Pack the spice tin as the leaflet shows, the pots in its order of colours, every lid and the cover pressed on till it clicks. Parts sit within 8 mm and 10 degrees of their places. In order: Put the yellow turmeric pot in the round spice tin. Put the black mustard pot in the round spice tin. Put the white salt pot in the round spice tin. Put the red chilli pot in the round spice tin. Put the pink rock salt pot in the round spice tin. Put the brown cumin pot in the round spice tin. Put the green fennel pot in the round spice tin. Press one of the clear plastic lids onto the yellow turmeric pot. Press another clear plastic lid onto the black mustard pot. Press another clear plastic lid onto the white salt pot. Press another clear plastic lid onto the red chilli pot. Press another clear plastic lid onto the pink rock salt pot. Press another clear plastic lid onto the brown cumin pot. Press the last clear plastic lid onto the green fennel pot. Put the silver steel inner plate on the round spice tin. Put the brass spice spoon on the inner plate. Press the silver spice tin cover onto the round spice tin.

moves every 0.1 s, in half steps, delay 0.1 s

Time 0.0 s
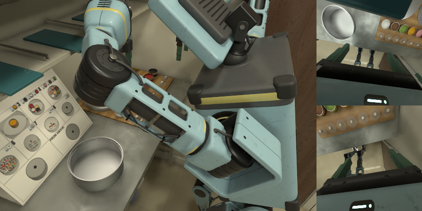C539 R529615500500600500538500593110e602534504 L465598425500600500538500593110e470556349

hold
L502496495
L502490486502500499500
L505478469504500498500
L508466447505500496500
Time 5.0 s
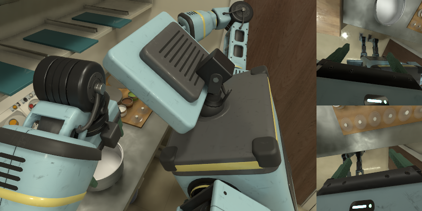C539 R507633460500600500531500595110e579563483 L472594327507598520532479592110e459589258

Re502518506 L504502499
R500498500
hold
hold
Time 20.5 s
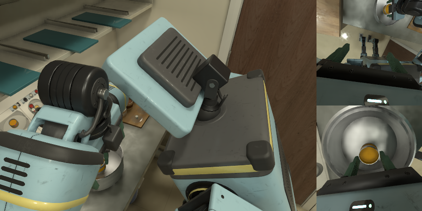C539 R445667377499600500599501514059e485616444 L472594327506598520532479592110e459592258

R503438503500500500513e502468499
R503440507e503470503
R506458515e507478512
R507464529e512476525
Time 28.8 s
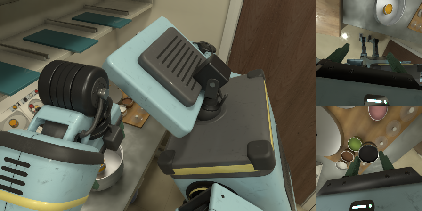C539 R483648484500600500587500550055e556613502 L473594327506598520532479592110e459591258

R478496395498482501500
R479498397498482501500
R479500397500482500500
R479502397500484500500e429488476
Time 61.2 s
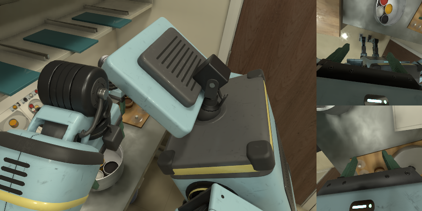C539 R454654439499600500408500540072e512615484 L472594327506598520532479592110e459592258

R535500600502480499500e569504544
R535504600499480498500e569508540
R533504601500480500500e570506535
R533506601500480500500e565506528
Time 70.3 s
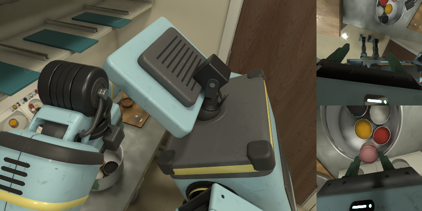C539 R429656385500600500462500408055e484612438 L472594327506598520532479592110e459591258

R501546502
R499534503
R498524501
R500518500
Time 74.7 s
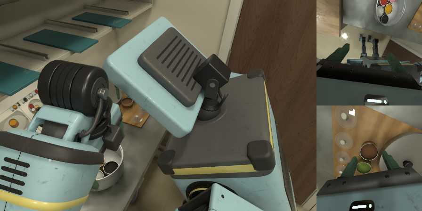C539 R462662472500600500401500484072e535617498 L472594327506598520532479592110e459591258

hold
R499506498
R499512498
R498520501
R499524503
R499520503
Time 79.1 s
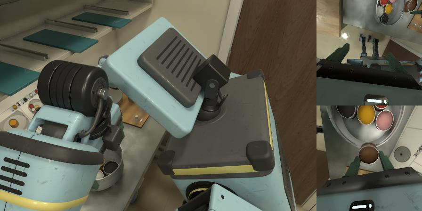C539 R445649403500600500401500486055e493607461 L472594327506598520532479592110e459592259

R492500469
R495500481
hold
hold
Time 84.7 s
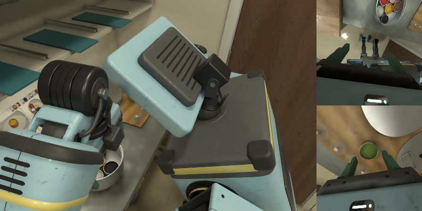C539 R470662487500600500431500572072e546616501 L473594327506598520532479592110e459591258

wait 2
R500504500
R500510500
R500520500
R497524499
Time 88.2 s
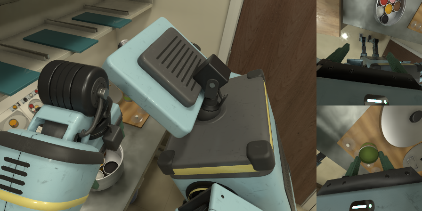C539 R467650464500600500433500574055e536612498 L472594327506598520532479592110e459591258

R488490391e438484468
R488494393498502501500e437488465
R488498391497504499500e434486457
R487500389
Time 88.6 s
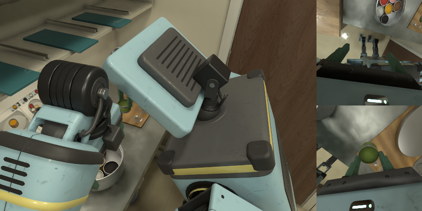C539 R464648441500600500435500576055e523608491 L472594327506598520532479592110e459591258

R486500392500502500500
R484502393500502500500
R484504393498504501500
R483506391498504501500e438490430
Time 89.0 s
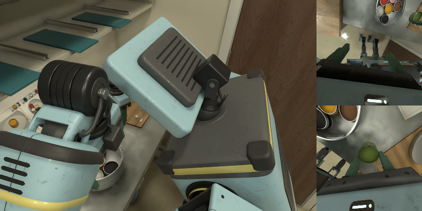C539 R461649417500600500436500577055e508606480 L472594327506598520532479592110e459591258

R488502397
R492500407500502500500
R494500425
R495500442500502500500
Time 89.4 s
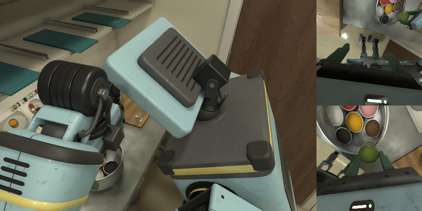C539 R459649396500600500438500578055e496604465 L472594327506598520532479592110e459591259

R496500463
R498500479
R498500490
hold
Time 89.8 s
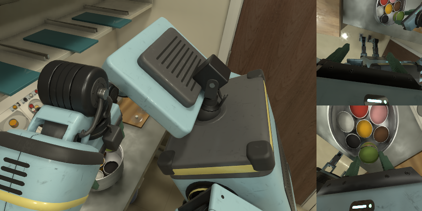C539 R458649389500600500439500579055e492604457 L472594327506598520532479592110e459591258

hold
hold
R503498501
hold
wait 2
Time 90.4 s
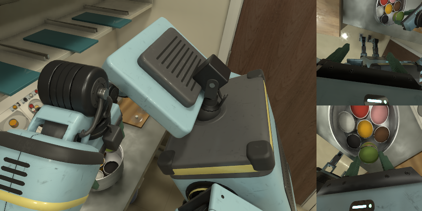C539 R458649389500600500438500579055e492604457 L472594327506598520532479592110e459591258

R500508500
R501516502
R501518502
R501518502
R501528502e503506507
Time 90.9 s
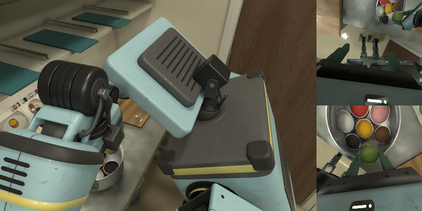C539 R458652389501600500438500579055e492605458 L472594327506598520532479592110e459591258

R503542501
R503550501
R502552499
R500542500
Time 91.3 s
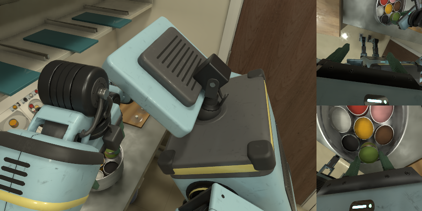C539 R459660389501600500438500579055e492609458 L473594327506598520532479592110e459591258

R500534500499500503500
R500522500
R499514498
R499506498
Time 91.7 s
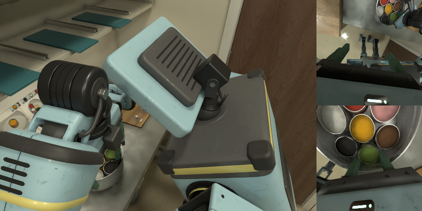C539 R459668389499600500439500579055e491614459 L472594327506598520532479592110e459591258

R500502500
hold
hold
R500500500500500500514
R500500500500500500505
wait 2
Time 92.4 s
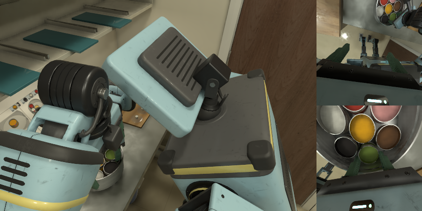C539 R459669389499600500439500579055e491614459 L472594327506598520532479592110e459591258

hold
hold
hold
hold
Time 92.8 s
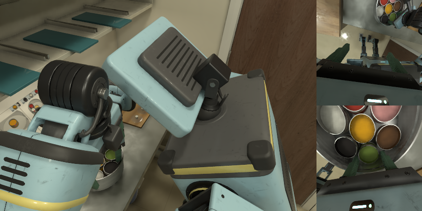C539 R459668389499600500439500579060e491614459 L472594327506598520532479592110e459591258

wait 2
R500490500
R500478500
R498456501
R499442503500500500472
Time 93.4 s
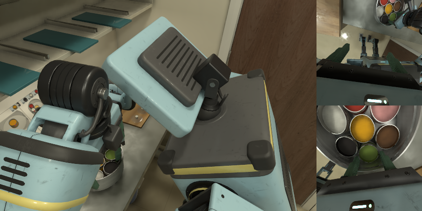C539 R459666389499600500439500579060e491613459 L472594327506598520532479592110e459591258

R502440512
R508450527e514468518
R517470554e528478545
R524488579
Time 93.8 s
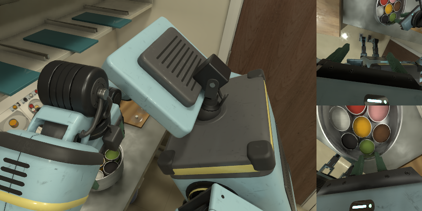C539 R459654392499600500438500579032e493607461 L472594327506598520532479592110e459592258

R528504594
R531520597
R532522599
R532520599501500497500e575514572
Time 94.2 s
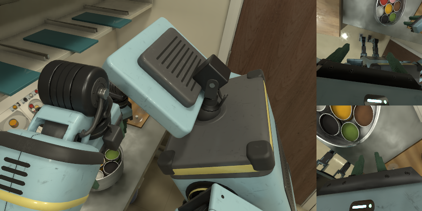C539 R465655410499600500439500579032e505608477 L473594327506598520532479592110e459592258

R530516600e575510561
R527516597e577512556
R525520591
R522524579
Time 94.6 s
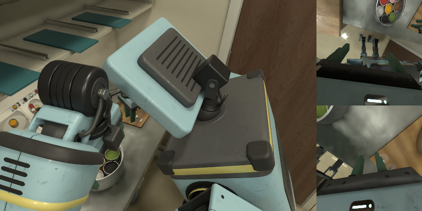C539 R472659432500600500439500579032e521611490 L473594327506598520532479592110e459592258

R518528562
R512530542
R507526523
R501518508
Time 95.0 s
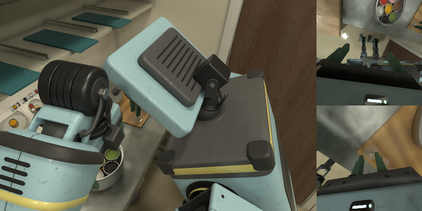C539 R476664445500600500439500579032e533615497 L473594327506598520532479592110e459591258

hold
R500504500
hold
hold
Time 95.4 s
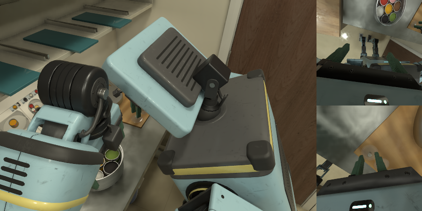C539 R476667446500600500439500579032e534616497 L472594327506598520532479592110e459591258

hold
R503504501
R503512501
R503522503
R501524504
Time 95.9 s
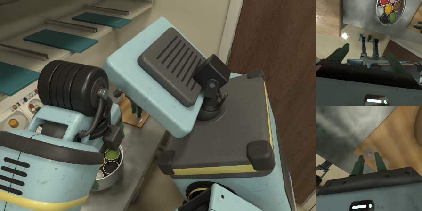C539 R476668447500600500439500579032e534617497 L472594327506598520532479592110e459591258

R501520502
R503512501
R503506501
R500502500
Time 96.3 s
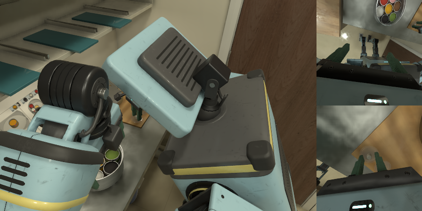C539 R477672447500600500439500579032e535619498 L472594327506598520532479592110e459591258

hold
R500500500500500500474
hold
R500500500
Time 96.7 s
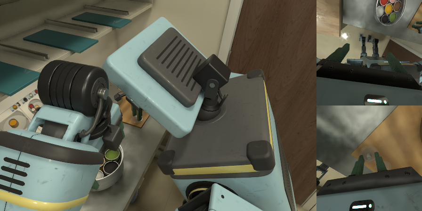C539 R477672447500600500439500579021e535619498 L472594327506598520532479592110e459591258

hold
hold
hold
R500494500
R500484500
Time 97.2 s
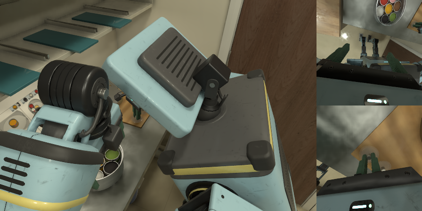C539 R477672447500600500439500579013e535619498 L472594327506598520532479592110e459591258

R500468500
R499456498e500474500
R499456498
R500462500
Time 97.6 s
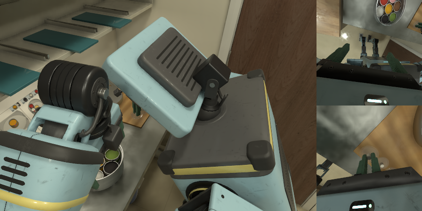C539 R477665447500600500439500579013e535616498 L473594327506598520532479592110e459591258

R500472500
R500484500
R500494500
hold
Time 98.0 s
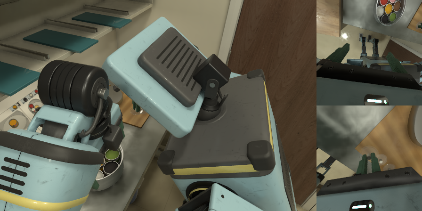C539 R477660447500600500439500579013e535613497 L472594327506598520532479592110e459591258

hold
R496496491
R489492478
R480486459
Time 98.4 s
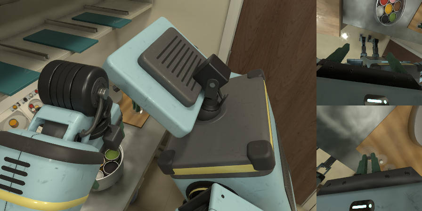C539 R476659446500600500439500579013e534613497 L473594327506598520532479592110e459591258

R472480438
R464476418
R457476407e417480447
R453484402e414478435
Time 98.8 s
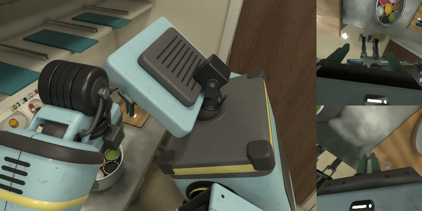C539 R469655431500600500439500579013e522611491 L473594327506598520532479592110e459591258

R453490400e419482429
R454494400e427486428
R455494402
R454498404
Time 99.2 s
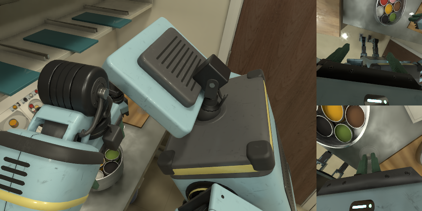C539 R459653410501600500439500579013e504607475 L472594327506598520532479592110e459591259

R455500406
R458500409
R465498415e461492421
R471500432
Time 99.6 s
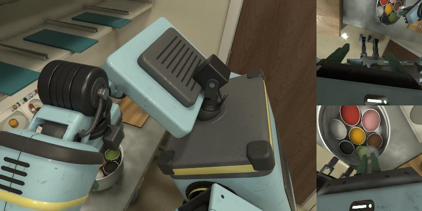C539 R450653390501600500439500579013e491606457 L472594327506598520532479592110e459591258

R475500447
R485502467
R492502480
R496502491
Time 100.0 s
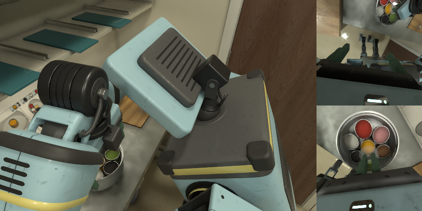C539 R446653380500600500439500579013e486606445 L472594327506598520532479592110e459591259

R499500496
hold
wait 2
R500510500
R499524498
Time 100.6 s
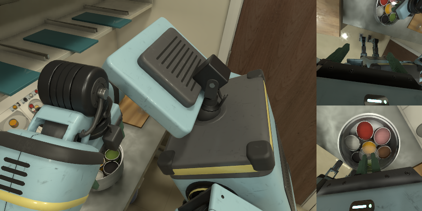C539 R445653379500600500439500579013e486606444 L472594327506598520532479592110e459591259

R497538497
R497544497
R497536499
R500522500
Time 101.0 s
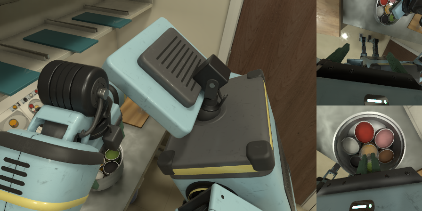C539 R445661379500600500439500579013e485610444 L472594327506598520532479592110e459592258

R501510502
hold
hold
R502500499
hold
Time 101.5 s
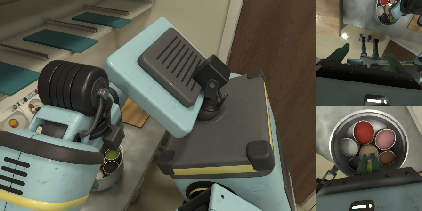C539 R445663379500600500439500579013e485612444 L472594327506598520532479592110e459592258

hold
hold
R501504502
R503508501e501498502
R503508501e501498502
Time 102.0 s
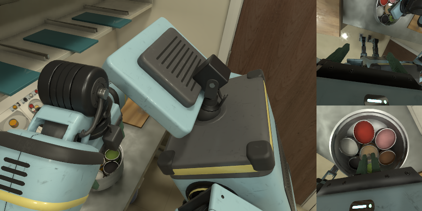C539 R445663379500600500439500579013e485612445 L472594327506598520532479592110e459591258

R503508501e501500504
R501512502
R500514500
R500510500
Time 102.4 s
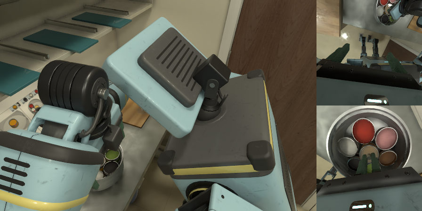C539 R446665379500600500439500579013e486612445 L473594327506598520532479592110e459591258

hold
R501500502
R501490502
R500486500
